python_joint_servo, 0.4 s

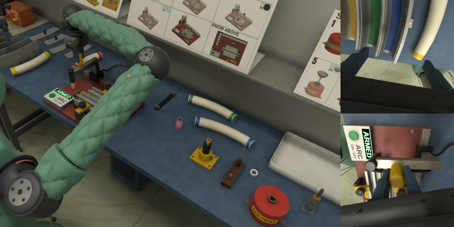R joints 122 11 -97 98 -60 85 -24, 619 194 203, 0 0 -100, 95 31 0, 28. L joints -54 86 81 114 99 -116 23, 507 652 167, 0 0 -100, 0 -100 0, 110. Torso joints 472. Camera -112 -808 992, 62 40 -68, 60 -79 8
right.servo_j([2.122, 0.187, -1.695, 1.718, -1.041, 1.480, -0.412])
right.gripper.move(0.028)
left.servo_j([-0.939, 1.505, 1.421, 1.994, 1.736, -2.021, 0.397])
left.gripper.move(0.110)
torso.move(0.472)

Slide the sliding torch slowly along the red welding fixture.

right.servo_j([2.122, 0.190, -1.697, 1.721, -1.042, 1.483, -0.413])
right.gripper.move(0.022)
